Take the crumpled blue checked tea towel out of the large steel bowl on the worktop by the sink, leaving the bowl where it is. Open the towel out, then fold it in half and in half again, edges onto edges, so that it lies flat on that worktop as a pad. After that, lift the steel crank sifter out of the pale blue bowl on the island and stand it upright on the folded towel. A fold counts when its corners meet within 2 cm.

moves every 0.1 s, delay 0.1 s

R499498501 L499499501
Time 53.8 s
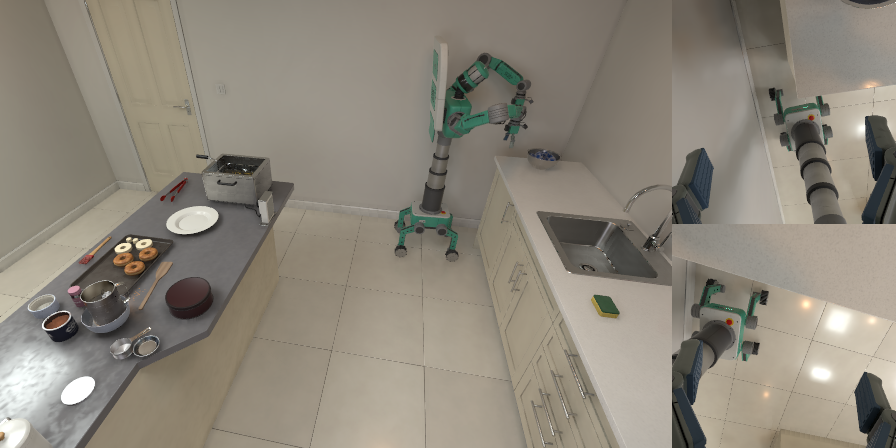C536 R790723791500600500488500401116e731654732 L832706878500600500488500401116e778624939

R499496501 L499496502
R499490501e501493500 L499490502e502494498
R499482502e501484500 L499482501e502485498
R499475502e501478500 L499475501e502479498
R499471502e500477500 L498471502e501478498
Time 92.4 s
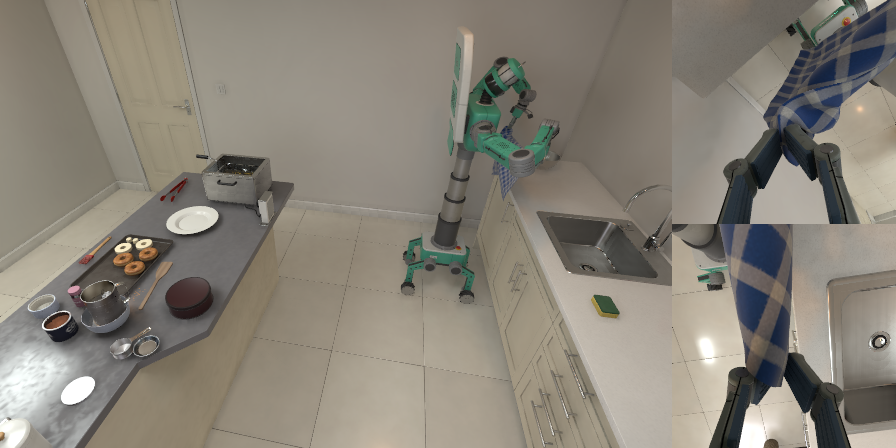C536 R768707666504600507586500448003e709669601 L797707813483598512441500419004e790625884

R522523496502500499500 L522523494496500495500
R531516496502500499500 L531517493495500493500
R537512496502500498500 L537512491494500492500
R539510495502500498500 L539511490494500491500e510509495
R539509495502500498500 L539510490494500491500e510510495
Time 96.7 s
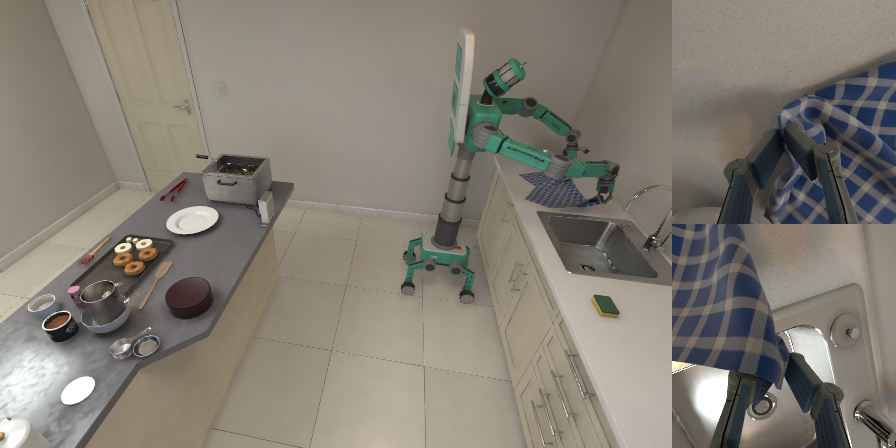C536 R874749654536593504573475436003e771686633 L900761777524597488456500410007e822677829

L495499499500500499520
L495494501
L494493501500500500504
L492490501500498500500
L489487500500496501500
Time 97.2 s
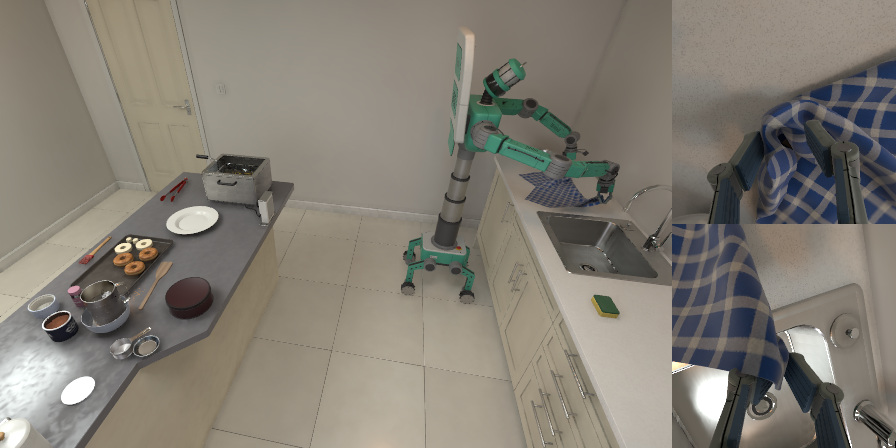C536 R873749654536593504573475436003e771686633 L898760776524597489456500410039e822674830

L482480499500492501500
L474473498500488502500e499475507
L468467497500484503500e497470508
L464466496500482503500
L462472491500482503500
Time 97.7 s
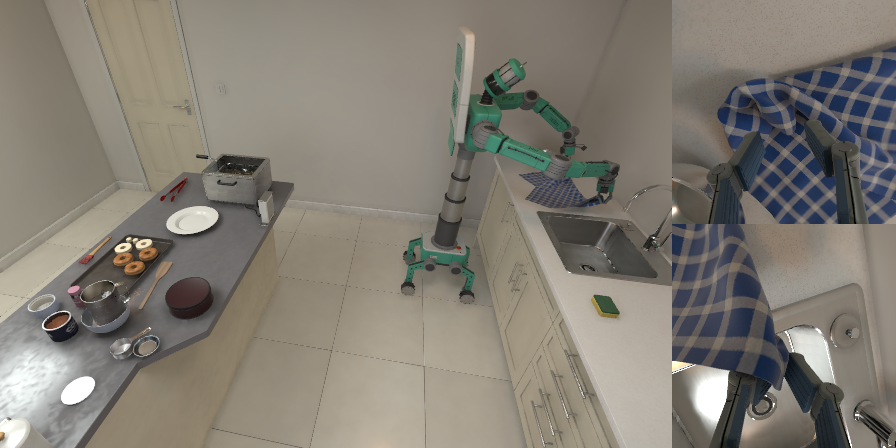C536 R873749654536593504573475436003e771686633 L887748774523597493475499403039e821657835

L460481484500482504500
L458492476500483505500
L457500469499484505500e497495475
L456505466499485504500e498501473
L455506466499485504500
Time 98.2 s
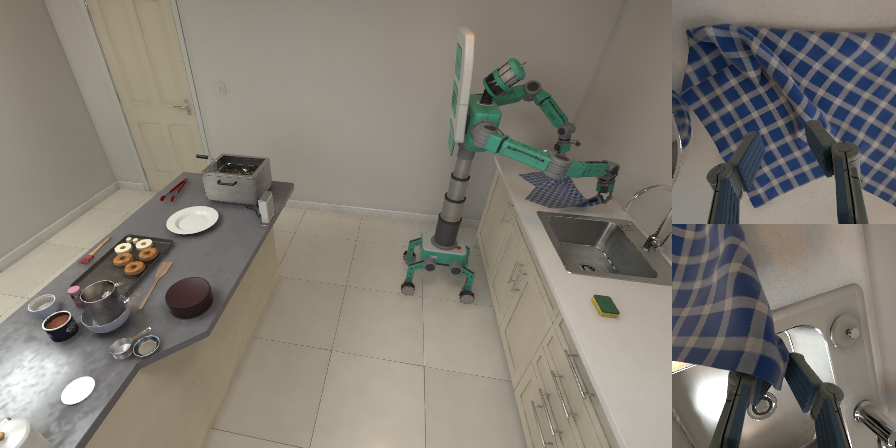C536 R873749654536593504573475436003e771686633 L866743762518598499506498400039e818648826

L455506466499485504500
L456506466498484504500
L455506466498484504500e495505470
L456506467498485504500
L456507467499485504500
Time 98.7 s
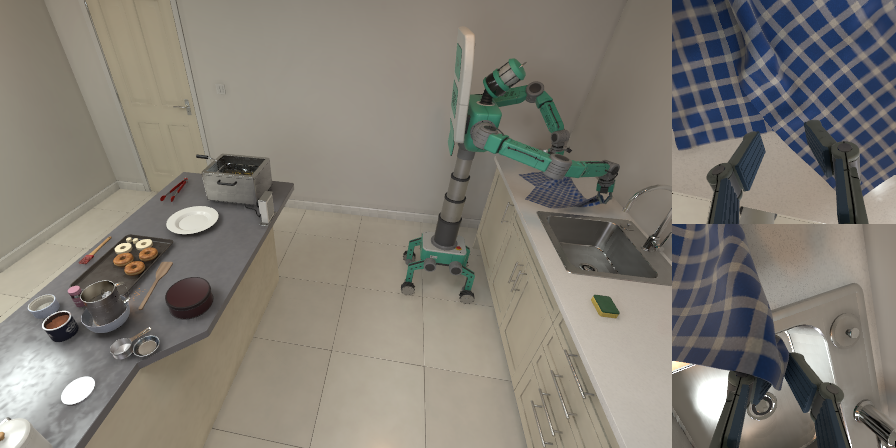C536 R873749654536593504573475436003e771686633 L843747743511599501534497406039e815646809

L456507467499485504500
L456506466498485504500e490509468
L456506466498485504500e489510470
L458506468498485504500e488511470
L461505471498487503500e488510473
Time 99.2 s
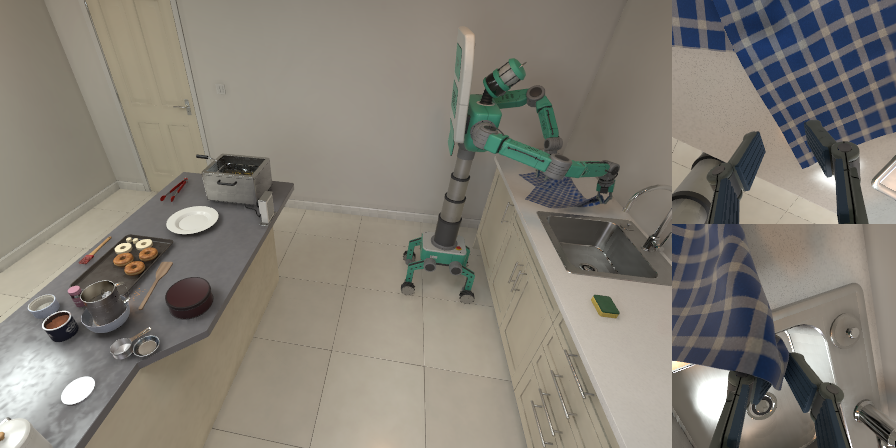C536 R873749654536593504573475436003e772686633 L820751724504600501559499419039e808648792

L470503478499490502500
L480502486499493502500
L490500494
hold
hold
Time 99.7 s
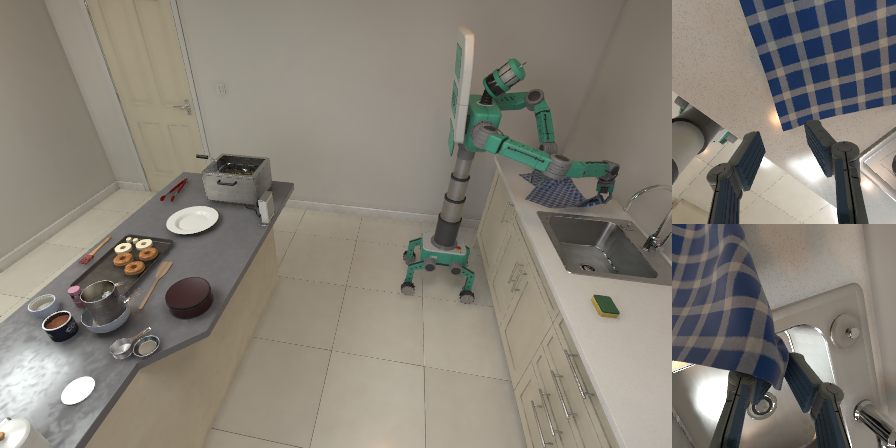C536 R873749654536593504573475436003e772686633 L809753715500600500569500428039e805650786

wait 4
L500498502
hold
hold
hold
L498503498500499500500
L496508495500498500500
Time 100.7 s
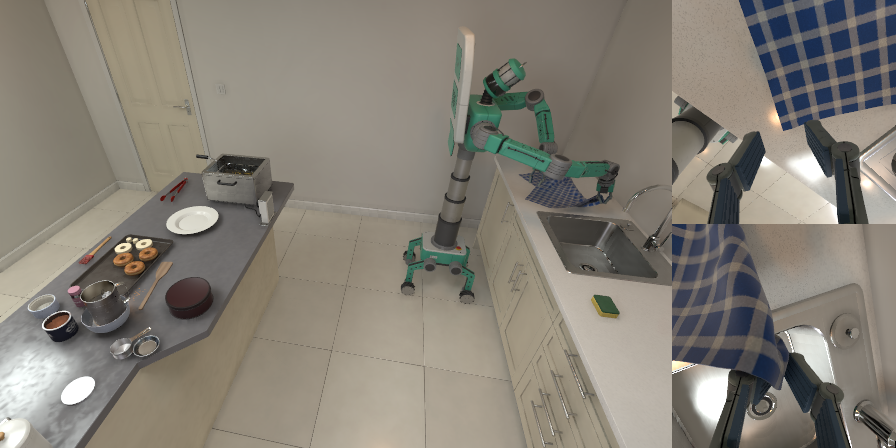C536 R873749654536593504573475436003e772686633 L810753715500600500569499428039e805650785

L493515491500496500500e501525492
L492521488500495500500e501533490
L492525486500494500500e500539490
L492526486500494500500e499542491
L492524489499495500500e499539493
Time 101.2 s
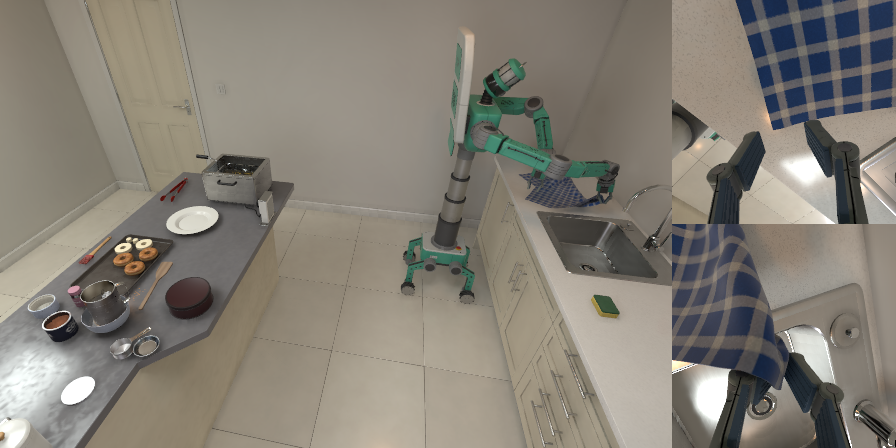C536 R873749654536593504573475436003e772686633 L807764709500600500575500434039e805666781

L495521494e499533495
L497515498e499525499
L498509500e500519501
L499502501500499499500e499510500
L499500502
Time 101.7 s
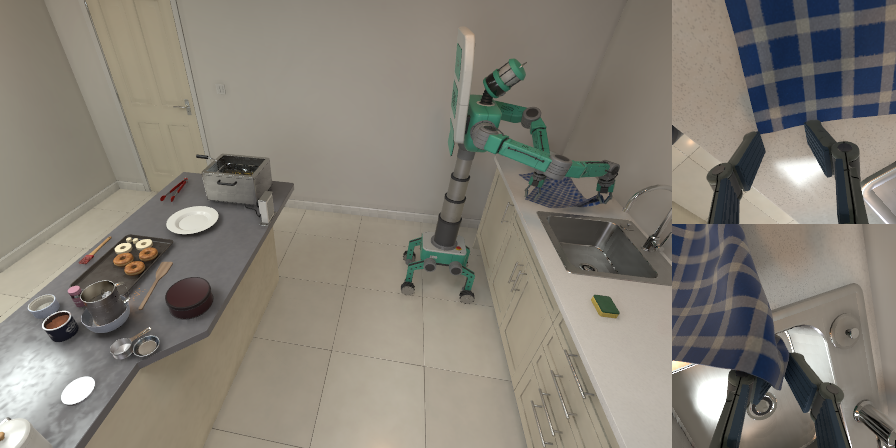C536 R873749654536593504573475436003e772685633 L805773706500600500577500436039e805676780

L499498502500500500500
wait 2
L499498501
hold
L499499501
L499500502
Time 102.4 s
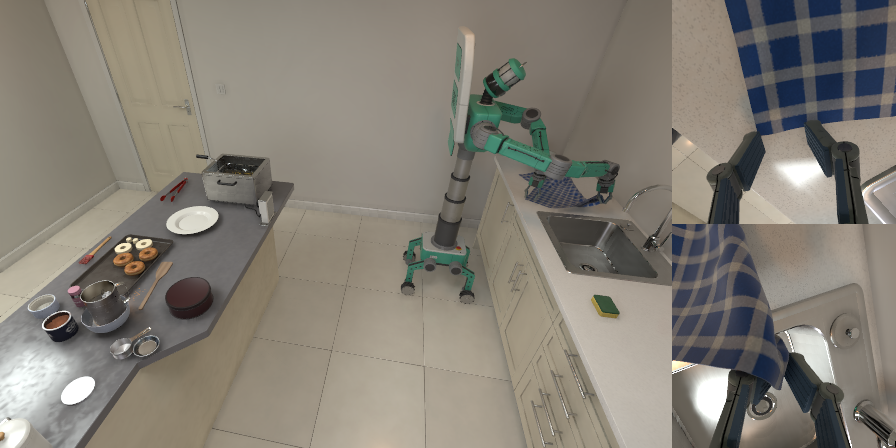C536 R873749654536593504573475436003e772685633 L805773706500600500577500437039e805676780

L499501502
L499502502
L499503501
L499504501
L499504502
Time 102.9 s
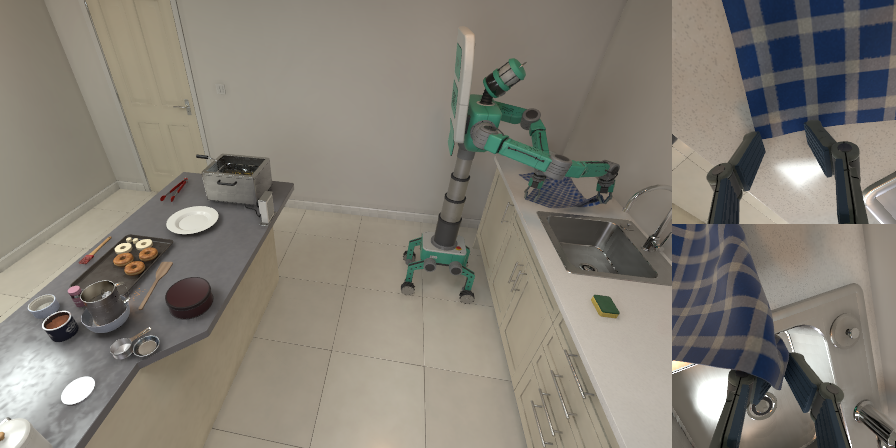C536 R873749654536593504573475436003e772685633 L805775706500600500577500437039e805678780

L499504502
L499503501
L499503501
L499498502
L499498501
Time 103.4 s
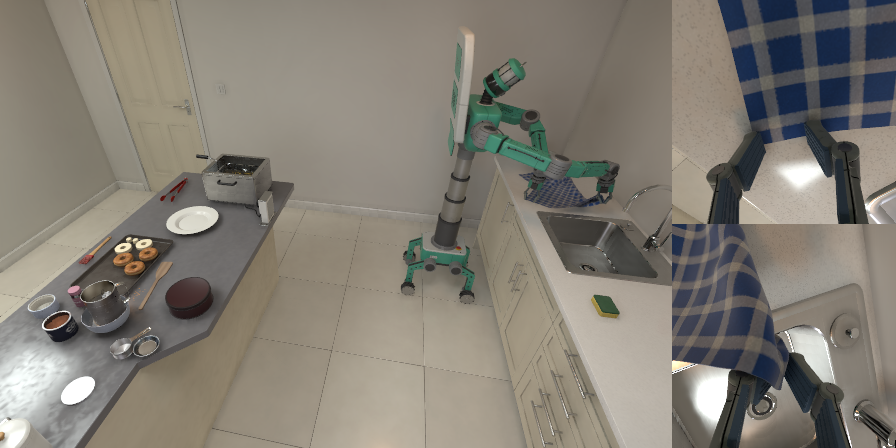C536 R873749654536593504573474436003e772685633 L805777706500600500577500437039e804679780

hold
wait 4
L498499501
L498501501
hold
L499502502500500500490
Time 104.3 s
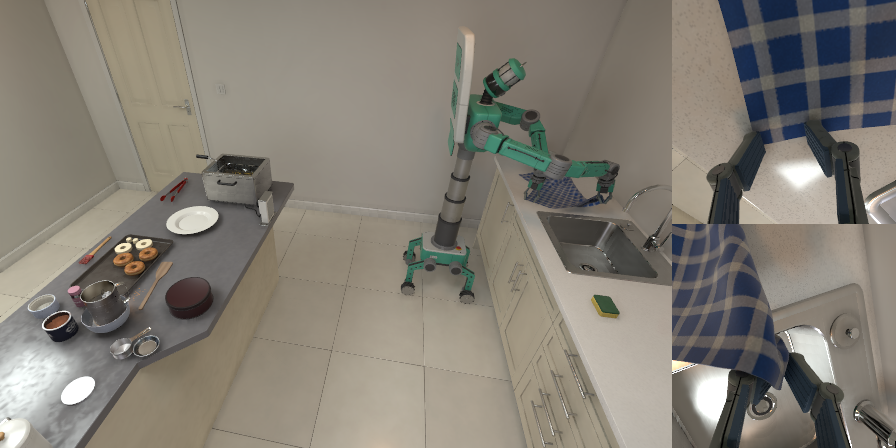C536 R873749654536593504573475437003e772685633 L805777706500600500577500437039e804679779

L499502502500500500490
L499502502500500500490
hold
L499501502
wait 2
L499501502500500500490
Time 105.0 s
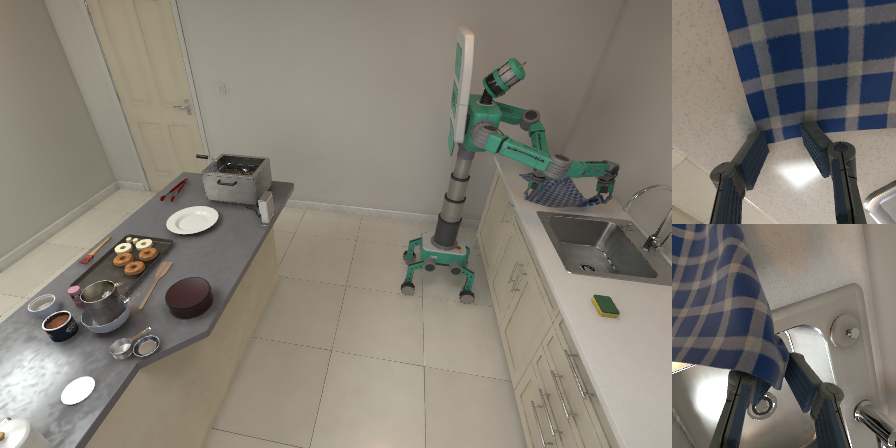C536 R873749654536593504573475436003e772686633 L805777706500600500577500437029e804679779

L499501502500500500490
L499501502500500500490
L499501502500500500490
L498501502500500500490
L498501502500500500492
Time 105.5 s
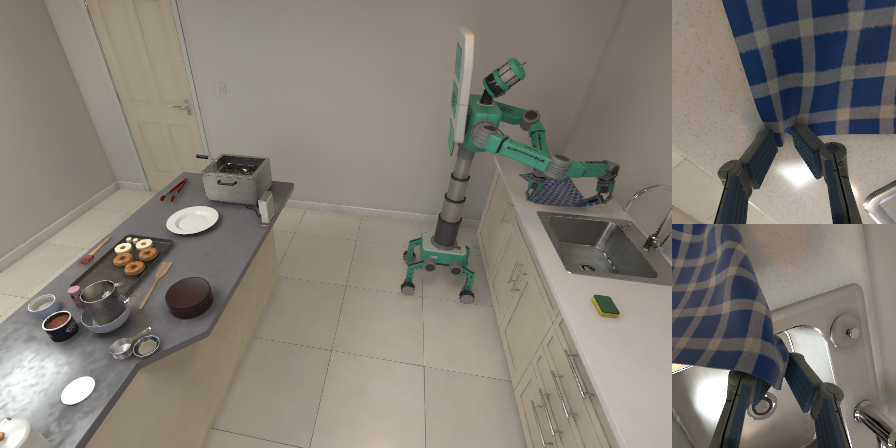C536 R873749654536593504573475436003e772686633 L805777706500600499577500437012e804679779

L499501502500500500495
hold
hold
hold
hold
L499502502500500500490
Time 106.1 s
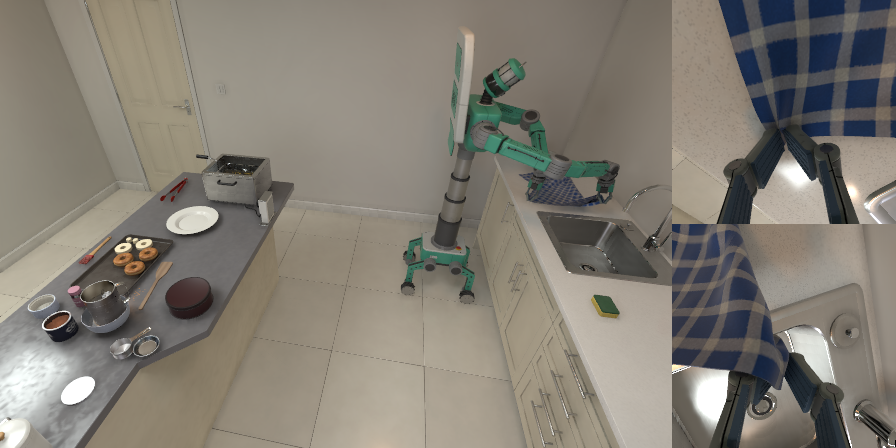C536 R873749654536593504573475436003e772685633 L805777706500600499577500437004e804679779

hold
hold
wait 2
R498492503500500501500 L502494503500501499500
R497485505500500502500 L504484505500503499500
R496474509499501503500 L507469507500505500500
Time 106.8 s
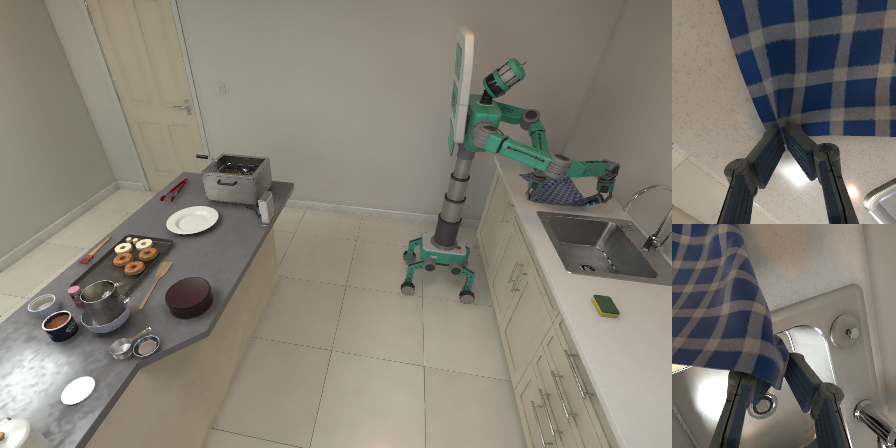C536 R873747655535594504573476436003e772684633 L806775706500600500576499435003e805676780

R495466513499501504500 L509456509501507500500e508476512
R494459515499500505500 L512448510501508500500e509474516
R493458515500500506500 L512446511501509500500e508474516
R492457514500501506500 L512446513500509500500
R489458513500500505500e506484506 L511447515500510500500
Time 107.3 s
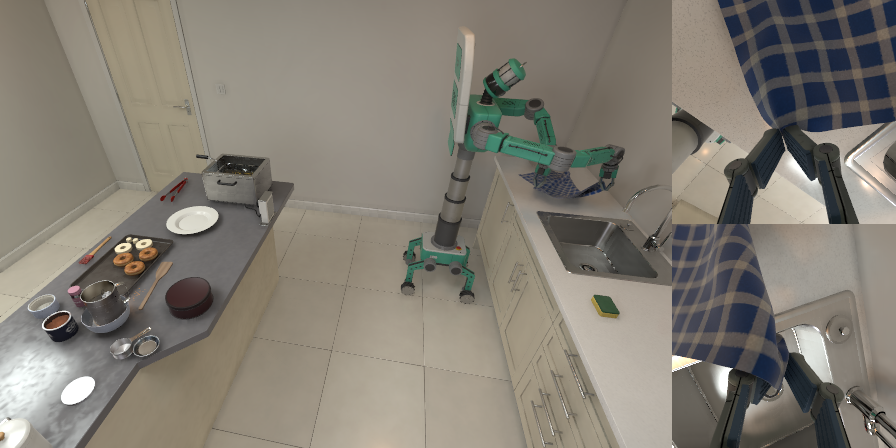C536 R870727661527596502574481436003e774673635 L812749711501600500566499425003e810660789

R484458513500498504500 L508449520501510500500
R480458512500498503500 L506449524501509499500e505473525
R477458512500497503500 L504450528501509499500e504473528
R476458512501496504500 L504451530501510499500e503475529
R476457512501496504500 L504451530501510499500e502476529
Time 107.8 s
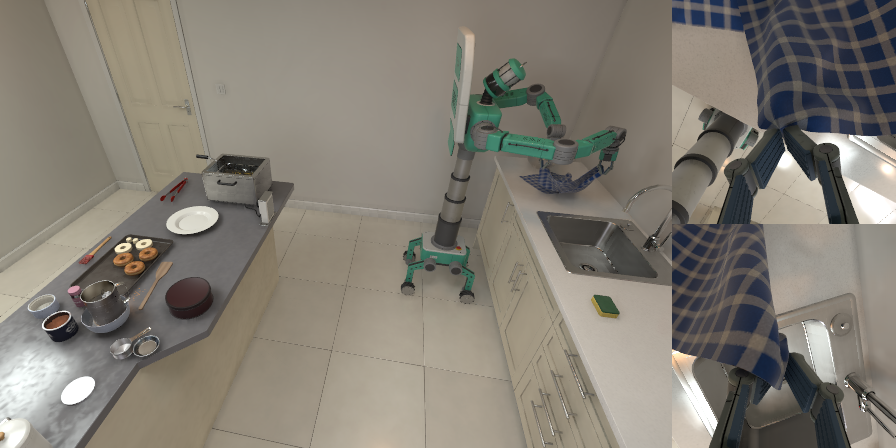C536 R861706667521598503578485439003e772664633 L816723723503600500552499414003e812643805

R476458511500497503500 L504452529501510499500e500478529
R476458511500497503500 L505451529501510499500e498478528
R476458511501496503500 L505451530501510499500e497480528
R476458512501496504500 L504451530501510499500e496481528
R476458512501496504500 L504452530501510499500e495483527
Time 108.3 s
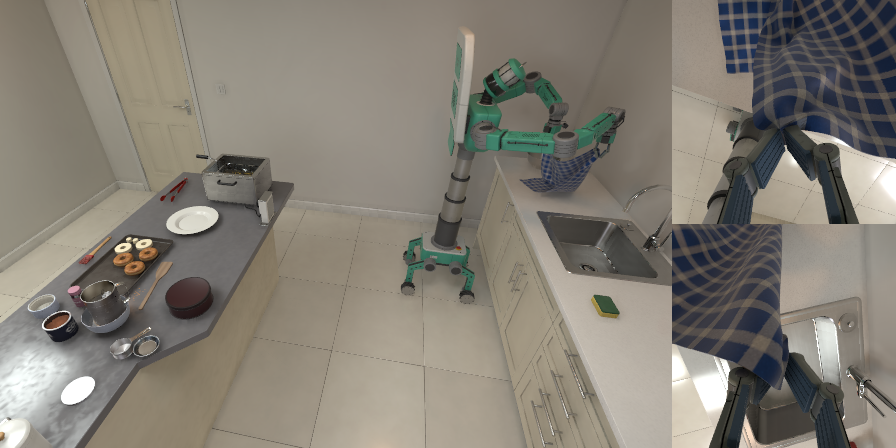C536 R848685672516599505582490444003e768655631 L818698738505600500535499406003e811630822

R476457512500496503500e495475504 L505451530501509499500e495485526
R475458512500496503500e491466504 L505451529501509499500e494486525
R475458512500497503500e487459507 L504451529501510499500e492486523
R475458512501497503500e487462508 L504452530501510499500e491488522
R476457512501496503500e487463511 L504451530501510499500e491489521
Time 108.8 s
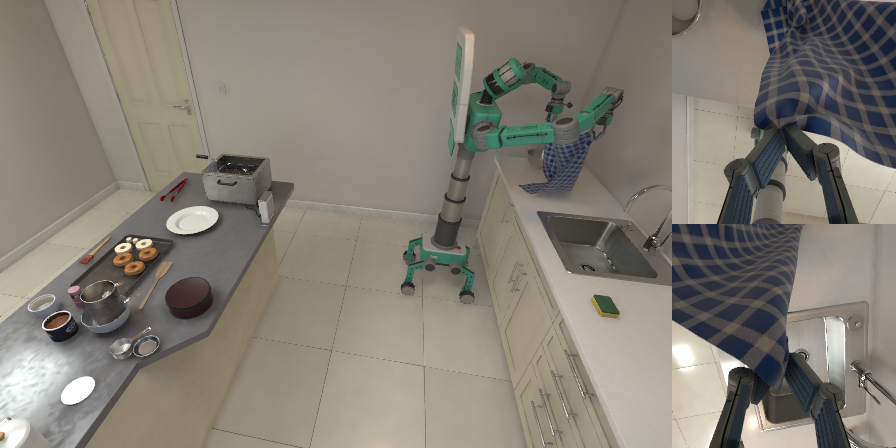C536 R836664678510599506586494449003e762637633 L821673753507600500518499402003e806622838

R476457512501496503500e487463513 L505451529501510499500e491489519
R476458512500496503500e486465514 L504452529501509499500e491490516
R475459511500496503500e484465515 L503452529501509499500e491490515
R471460511498496502500e481466515 L497454527501509498500e485484514
R467461511496496500500e476467513 L491455525501508498500e474474513
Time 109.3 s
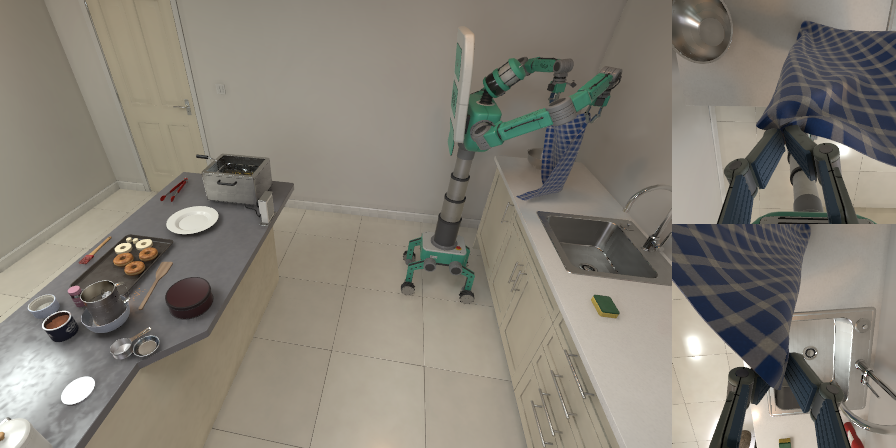C536 R823642683505600507590498456003e751617639 L823648768509600500500500400003e799615848

R461463511493494498500e474473509 L481458523501506498500e470472513
R456464510492494496500 L475459521500505498500
R455465509491494495500 L472461519500506497500e475482513
R456466509490494495500 L473462519500505497500e473482511
R456466509490493496500 L473462519500505498500
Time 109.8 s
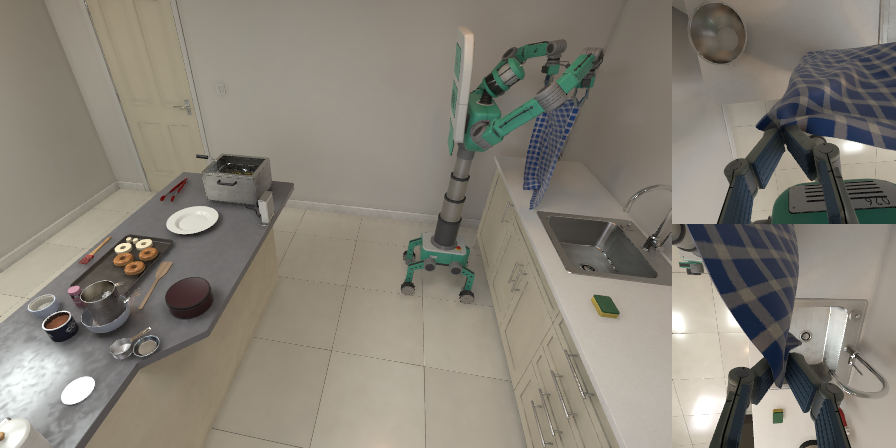C536 R802624687513599493593485467003e736605641 L811627778514599499490500401003e784602856

R456466510490493496500 L473462519500505498500
R458467509491494496500 L474463518500505498500
R461470509491495496500 L475465517500504498500
R469477507493496497500 L481473513500503498500e491496503
R480484505495497498500e483491508 L487482509500502499500e496498501
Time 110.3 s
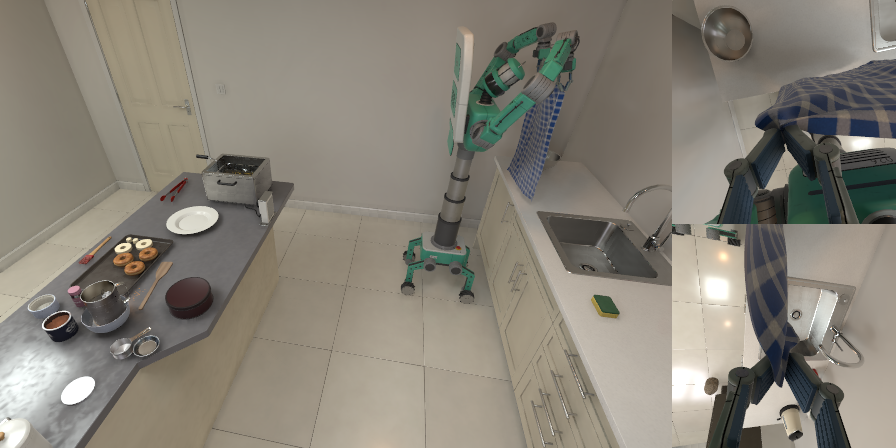C536 R781609692522595479594473480003e723598645 L798610786517598497482500402003e774597860

R492492502e489494506 L495492504
L499497501
R500499500
L500499500500501500500
L498499501
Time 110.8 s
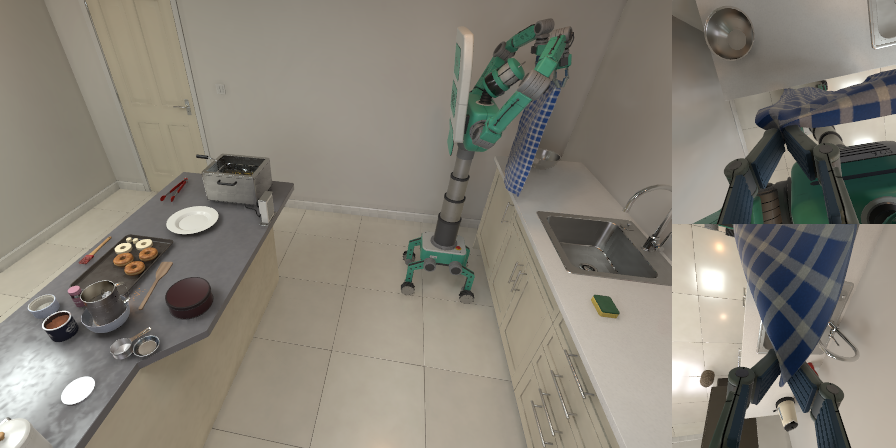C536 R779607692523595478594473481003e720596647 L797608787517599497481500402003e773597860

hold
hold
hold
hold
hold
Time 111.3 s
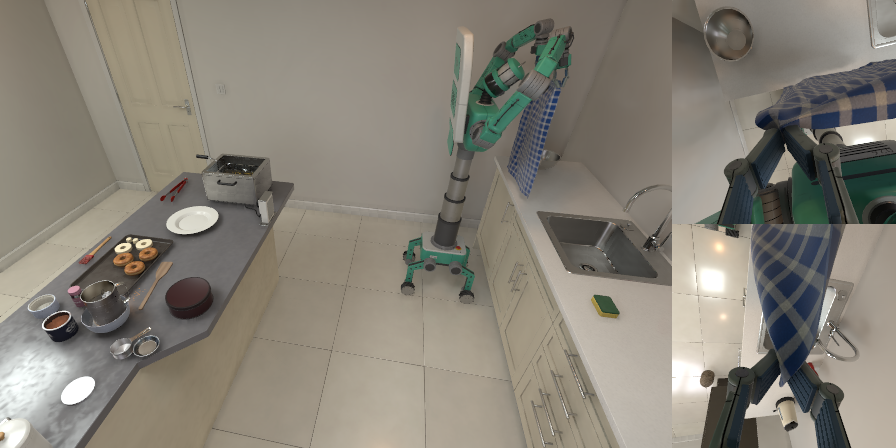C536 R779607692523595478594473481003e720596647 L797608787517598497480500402003e773597861

hold
hold
hold
hold
hold
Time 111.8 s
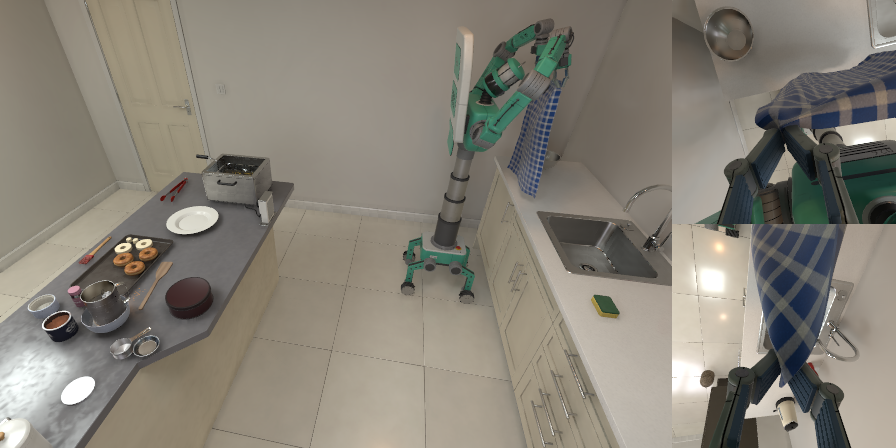C536 R779607692523595478594473481003e720596647 L797608787517598497481500402003e773597861

hold
hold
hold
hold
hold
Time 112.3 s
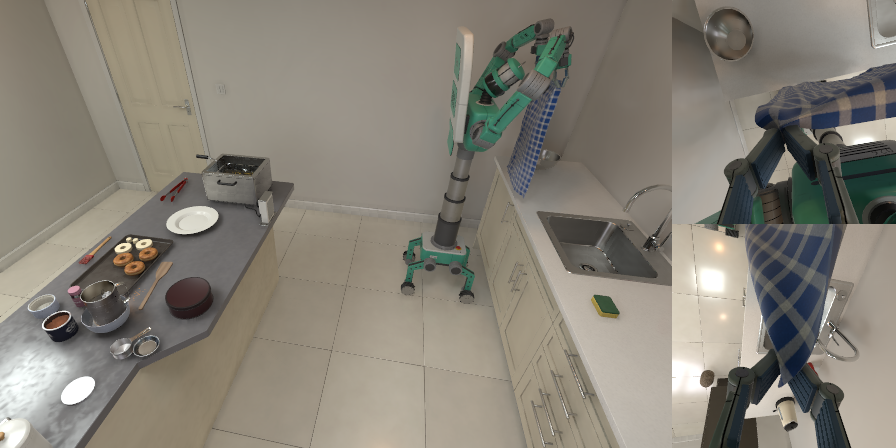C536 R779607692523595478594473481003e720596647 L797608787517598497481500402003e773597861

hold
hold
hold
hold
hold
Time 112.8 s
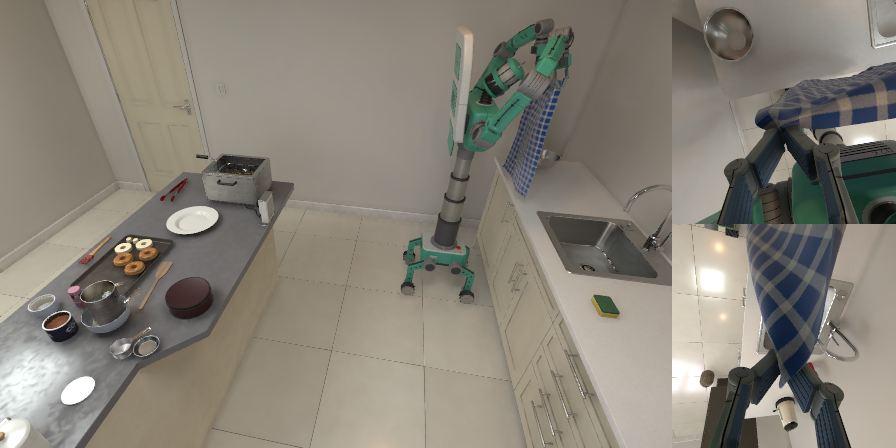C536 R779607692523595478594473481003e720596647 L797608787517598497481500402003e773597861

hold
hold
hold
hold
hold
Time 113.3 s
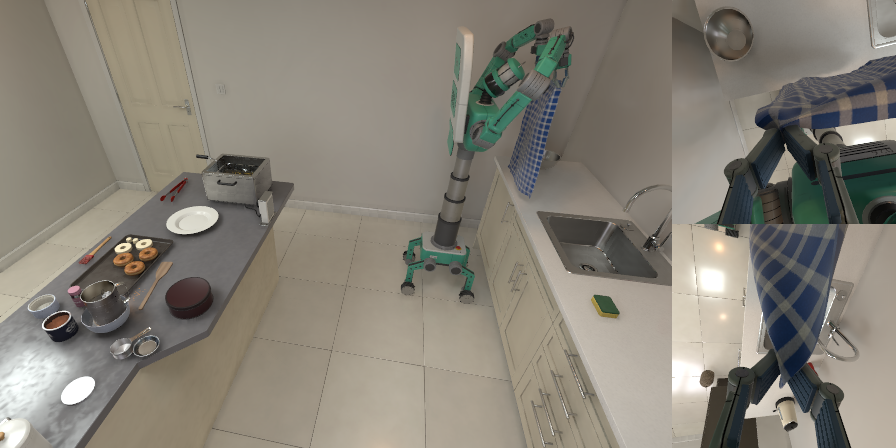C536 R779607692523595478594473481003e720596647 L797608787517598497481500402003e773597861

hold
hold
hold
hold
hold
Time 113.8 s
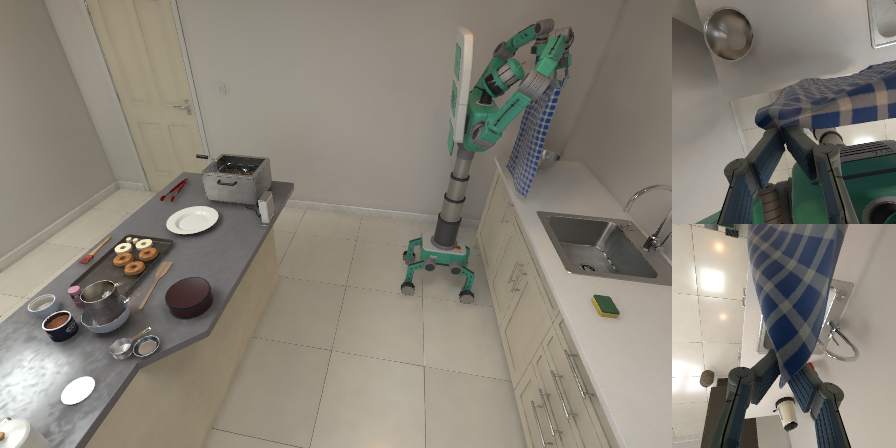C536 R779607692523595478594473481003e720596647 L797608787517598497481500402003e773597861

hold
hold
hold
hold
hold
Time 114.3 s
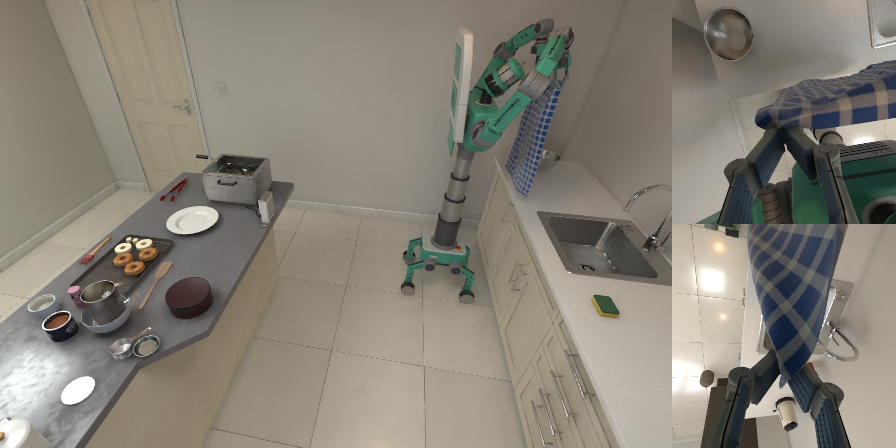C536 R779607692523595478594473481003e720596647 L797608787517598497481500402003e773597861

hold
hold
hold
hold
hold
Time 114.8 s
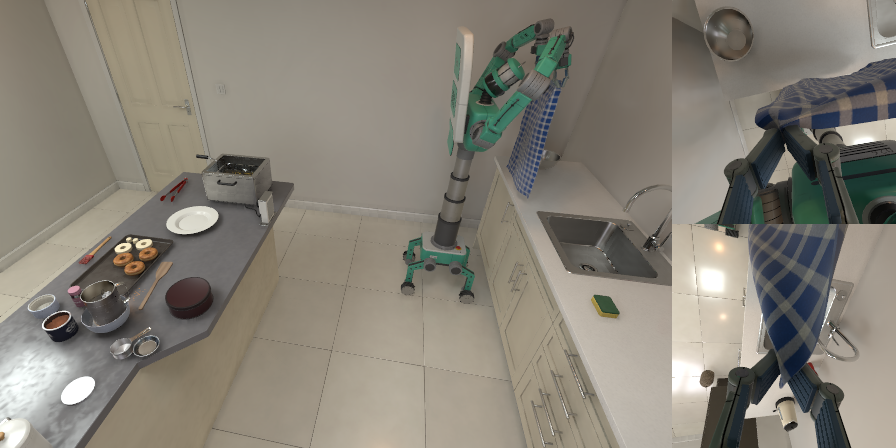C536 R779607692523595478594473481003e720596647 L797608787517598497481500402003e773597861

hold
hold
hold
hold
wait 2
R495506502499500499500 L495506501
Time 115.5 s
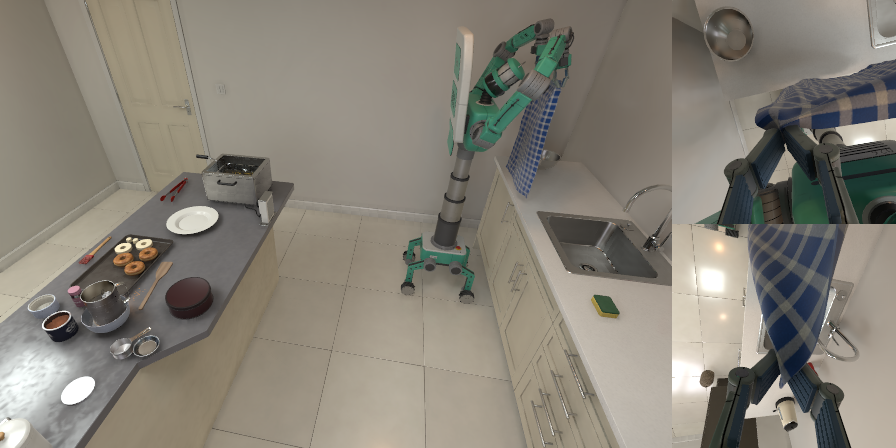C536 R779607692523595478594473481003e720596647 L797608787517598497481500402003e773597861

R491515503497501499500 L491514502
R484527505494502498500 L485526504
R481536506492502498500 L482535506e502509520
R489538505491502497500 L490538505499500499500e506511517
R504533503491503498500 L504533501e510511511
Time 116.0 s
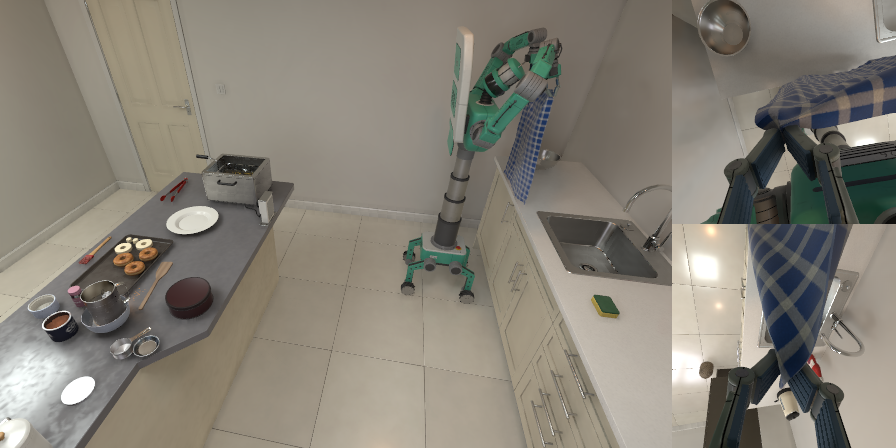C536 R773622693526590466593466482003e715597644 L791623789519598497481501402003e774601869

R525525498492503498500 L525525496499500499500e515510501
R542519493493503498500 L542519493499500498500e519510494
R551514490494502498500 L552515490499500497500e521510490
R553513490493502497500 L552513489499500496500e521509488
R552512490493502497500 L551512490499500495500e520509487
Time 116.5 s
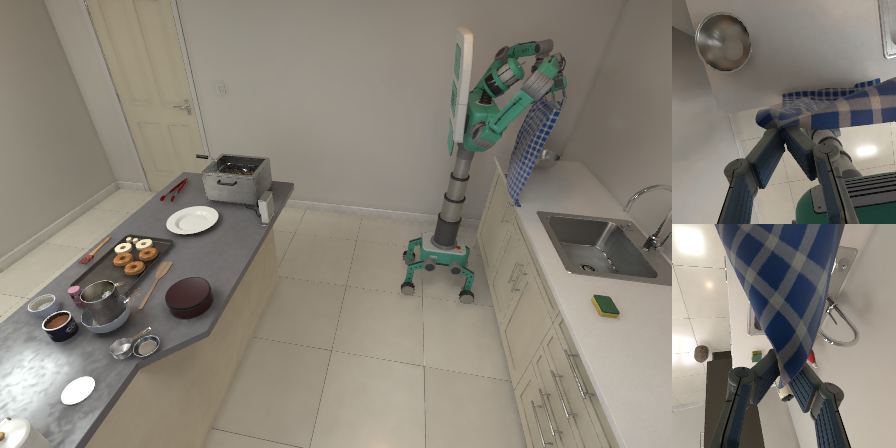C536 R794634690526584453591462482003e728597649 L813634785521598496481500402003e783606866

R550513491493502497500 L550514490499500494500e519510487
R548517491493503496500 L549518491499500494500e519511488
R548522491493503496500 L548522491499500493500e519512489
R547525491494502496500 L547525490498500492500e518514491
R546527491494502496500 L546527490498500491500e518515491
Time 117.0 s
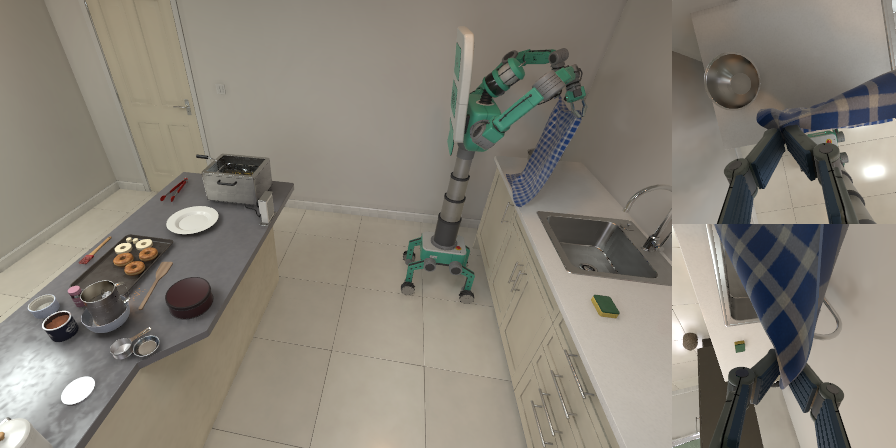C536 R821645686527577442588456482003e745600657 L839645780531595494481500402003e793612860

R545528491494502496500 L545527491498500491500e518515491
R545528491494502496500 L545527491498500491500e518516490
R545528491495502497500 L545528491498500492500e518517488
R545528491495502497500 L545529491499500492500e518518486
R545529491496501497500 L545528490499501492500e518519484
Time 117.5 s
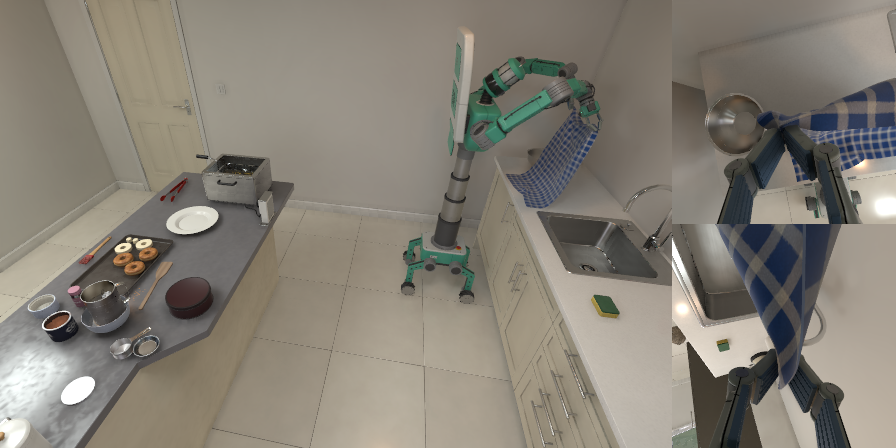C536 R845660681527569434585450483003e763610666 L864661775543590492481500402003e802620855

R544529491497501497500 L545528490498501492500e518519483
R542527491497501497500 L543527491498500493500e518521483
R539525492497501497500 L539524491498500493500e517521482
R529519494 L529518494499500495500
R519511495499500498500 L519511496499500496500
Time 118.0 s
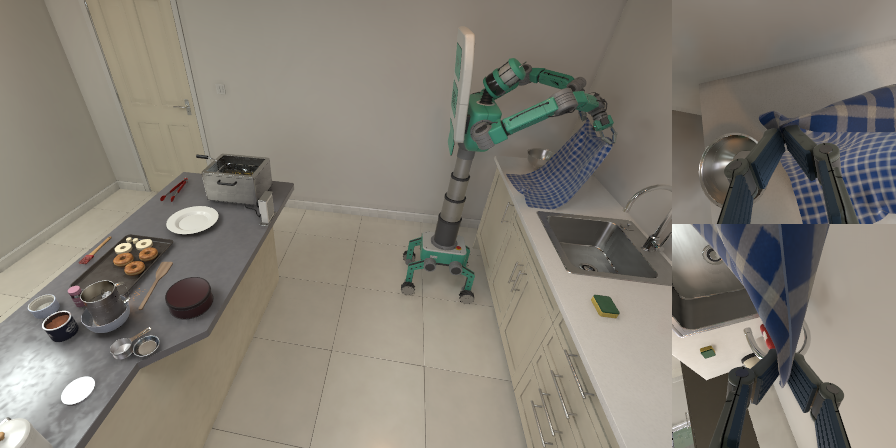C536 R867675677528565429583447484003e777624675 L886676771552585490481500402003e810629847

R507503497499500498500 L507503497
hold
hold
L498497500
hold
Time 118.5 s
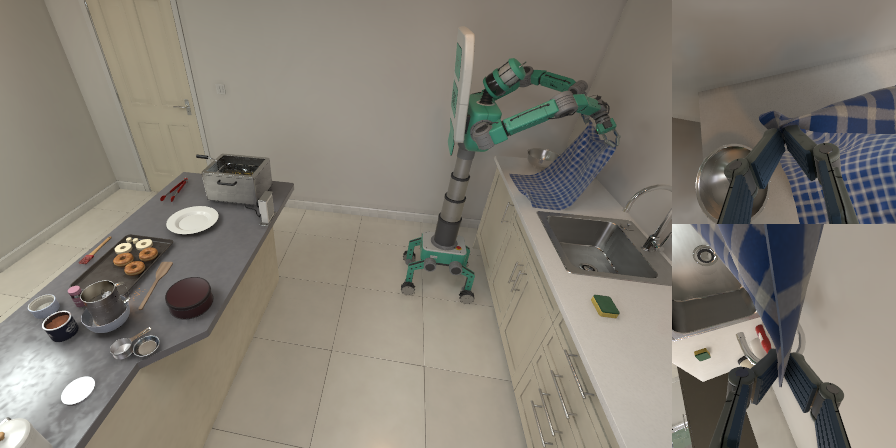C536 R869676677529564429582445484003e779625676 L888677771554584490481500402003e810630846

hold
hold
R498499498 L498498498
hold
hold
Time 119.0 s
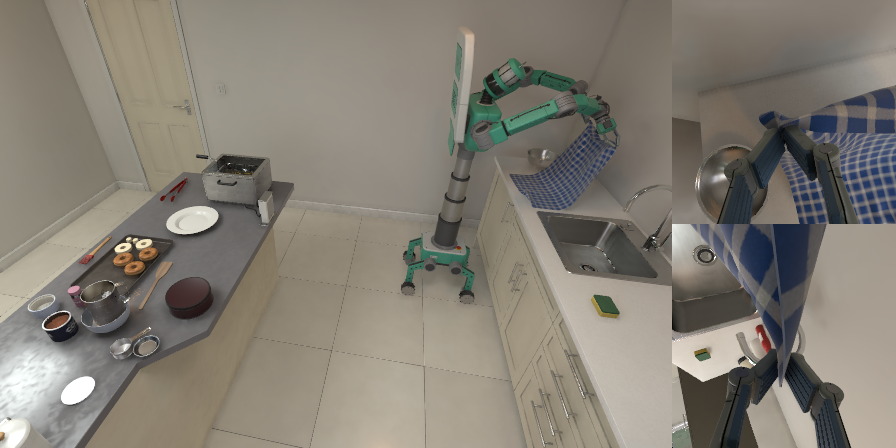C536 R870677676529564429582445484003e779625676 L888677770554584490481500402003e810630846

hold
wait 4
R501498499 L501498499
R505498498 L504498499
R510499497 L510499498
R514499497 L515499496
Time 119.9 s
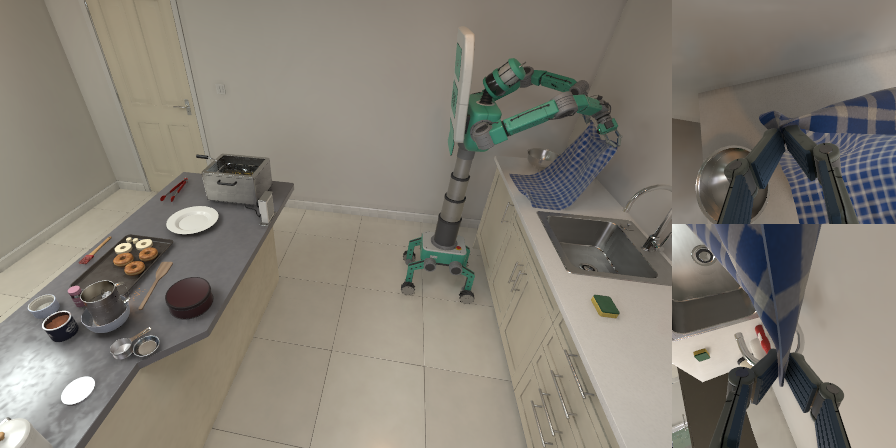C536 R872676676529564429582446484003e780627677 L891677770553584490481500402003e811631844

R517499496 L517499496
R518499496 L517498496
R517499496 L517497496500500499500
R514498497 L515498496e508514481
R510498497 L511499497
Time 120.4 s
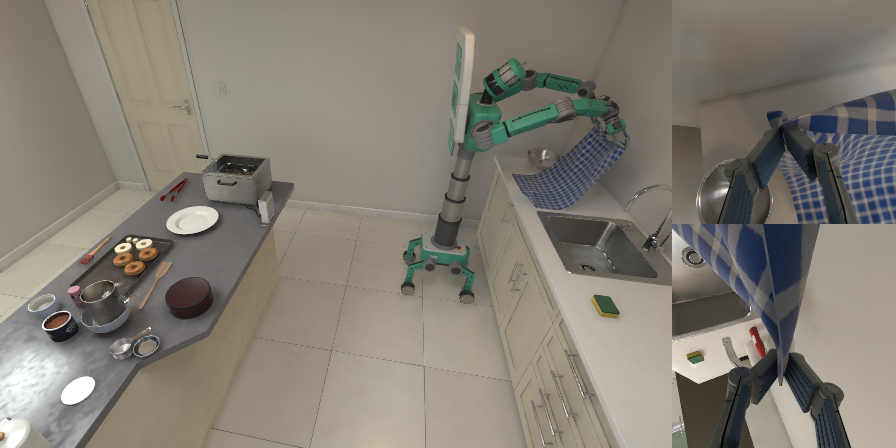C536 R882677674528564429582446484003e785635684 L901677768553584490481500402003e814635836

R506498497 L506498498
R502498499 L502497499
L499497500
hold
hold
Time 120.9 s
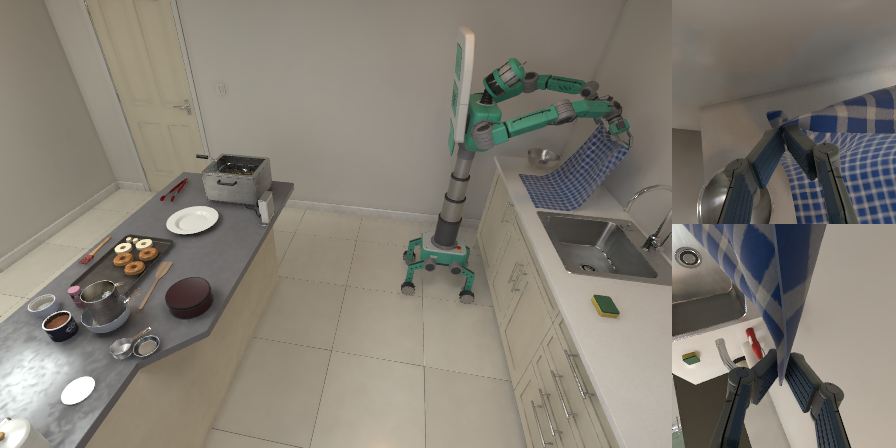C536 R884677674529564429582445484003e787637686 L903677767554584490481500402003e814636835

hold
hold
hold
R496498499 L497498500
hold
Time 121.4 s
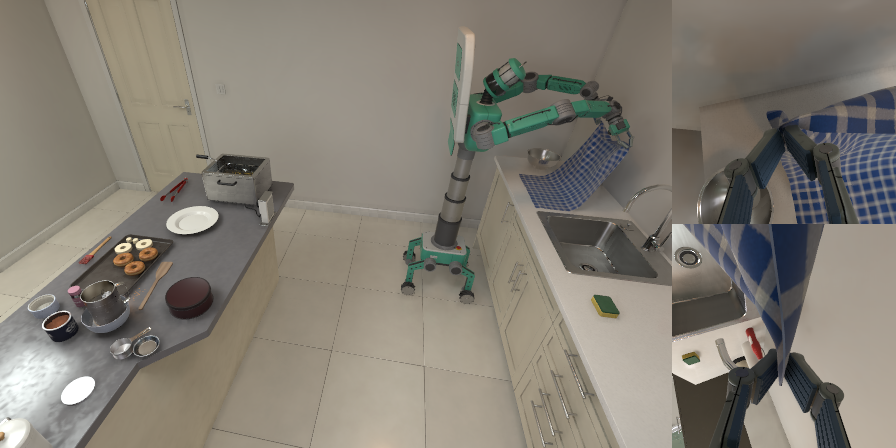C536 R884677674529564429582445484003e787637686 L903677767554584490481500402003e814636835

hold
hold
hold
hold
hold
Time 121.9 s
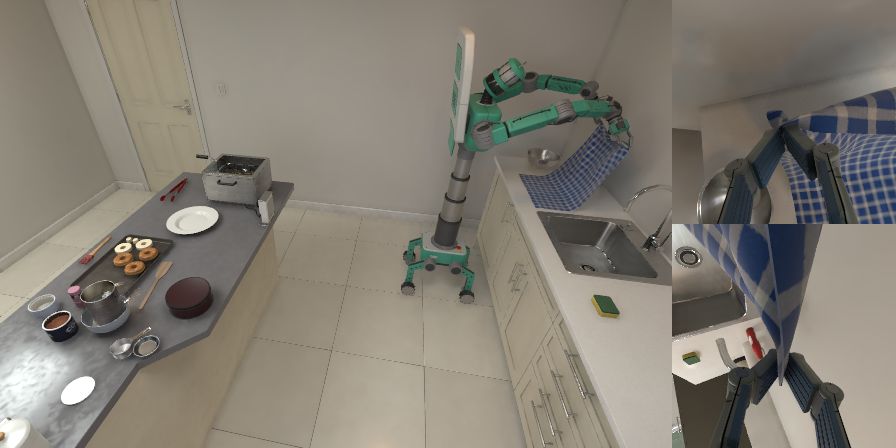C536 R884676673529564429582445484003e787637686 L903677767554584490481500402003e814636835

hold
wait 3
R496505501e503510498 L497503500500500501500
R493512503500500499500 L495510502
R491522504500500498500 L494520505501500503500
R489529506500500497500 L492527507501501504500
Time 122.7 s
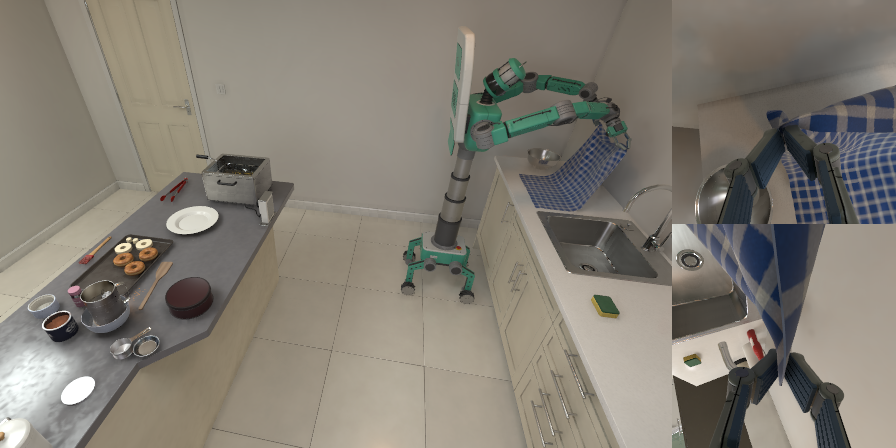C536 R883682675530564429582444484003e786637683 L902681768552585490481500402003e815637836

R486534508500500497500 L490532508501501505500
R483536509500500497500 L487533508501500506500e506517506
R479534508501501497500 L482532507501500506500e506516508
R475532507502501497500 L476531506501500506500e504513510
R472529506503500497500 L472529506502500507500
